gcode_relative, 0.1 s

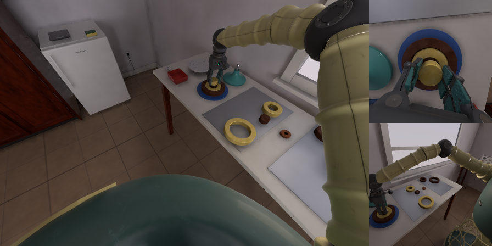R 860 215 80, 0 0 -100, -65 76 0, 47. Camera 117 34 602, 55 28 -79, 46 -89 0

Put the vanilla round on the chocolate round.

G91 G1 X0.8 Y-1.1 Z-4.6 A0.0 B0.0 C0.0 S37.3
